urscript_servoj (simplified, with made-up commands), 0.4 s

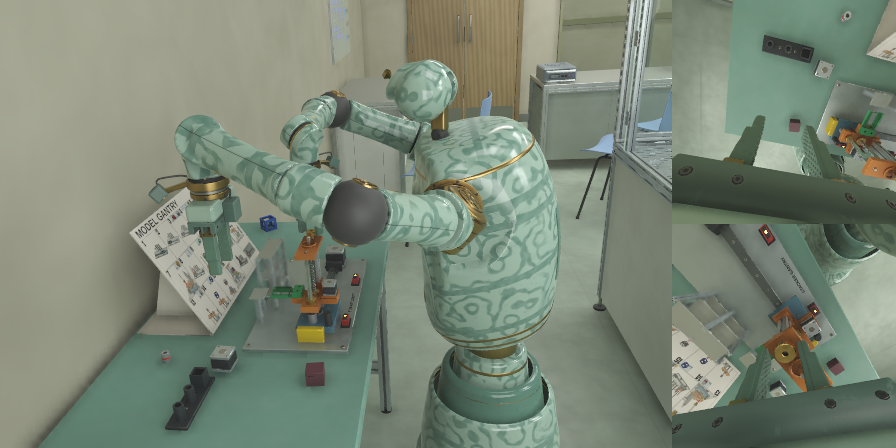R joints 129 -1 -92 91 -99 106 170, 410 84 231, 1 0 -100, -93 38 0, 34. L joints 147 59 -114 90 -117 131 -18, 503 386 297, 1 0 -100, 0 -100 0, 46. Torso joints 216. Base. Camera 142 1220 704, 17 -91 -37, -99 -15 -8
right: servoj([2.2488, -0.0222, -1.5988, 1.5881, -1.7256, 1.8452, 2.9711])
right: rq_move(177)
left: servoj([2.5682, 1.0323, -1.9861, 1.5739, -2.0358, 2.2850, -0.3218])
left: rq_move(149)
set_torso([0.216])
set_base([0.000, 0.000, 0.0000])

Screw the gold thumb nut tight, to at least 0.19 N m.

right: servoj([2.2644, -0.0230, -1.6164, 1.5866, -1.6920, 1.8205, 2.3499])
right: rq_move(182)
set_base([0.000, 0.000, -0.0001])
